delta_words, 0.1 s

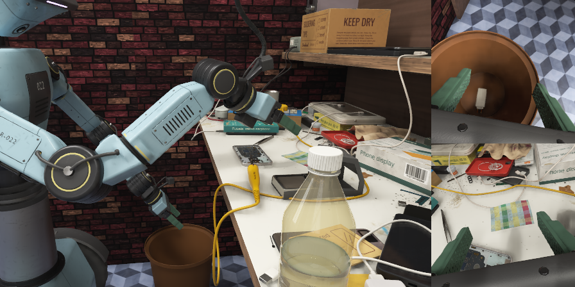R 146 167 720, 71 53 47, 53 4 -85, 89. L -141 626 1092, 62 77 14, 23 0 -97, 85. Camera 1027, 0 29 96, 100 0 0

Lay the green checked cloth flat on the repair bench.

R right 26 down 10 away 14 tipnear 2 cw 1 tipleft 1 close 3 L right 1 up 7 near 4 tipaway 0
